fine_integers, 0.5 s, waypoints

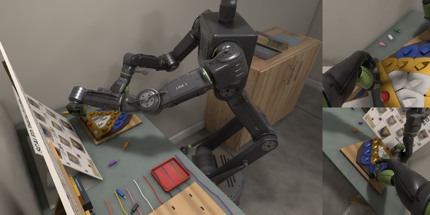R 484 -2 36, 2 3 -100, 59 81 3, 0, tips 33 78 94, 29 110 121, 5 40 64, -10 37 59, -22 38 55. L 665 99 31, 1 0 -100, -58 81 -1, 16, tips 17 -25 106, 17 -69 107, 6 -44 74, -10 -40 66, -21 -39 59. Base. Camera 293 935 753, 0 -78 -63, -100 2 -2
48415,-151,3593,9739,29757,474,0,3318,7790,9398,2884,11007,12091,538,4025,6365,-995,3740,5895,-2182,3785,5474,66478,9884,3052,-9629,29843,-96,1577,1672,-2541,10637,1706,-6880,10723,609,-4357,7436,-962,-4032,6630,-2140,-3890,5937,0,0,0

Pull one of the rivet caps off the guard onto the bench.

48337,-331,2862,9819,29805,8,0,3304,7807,9425,2786,10819,12289,537,4027,6356,-998,3741,5877,-2161,3795,5480,66451,9953,2813,-9642,29856,-61,913,1769,-3046,10622,1757,-6536,10812,607,-4360,7449,-964,-4034,6645,-2175,-3885,5946,10,2,1
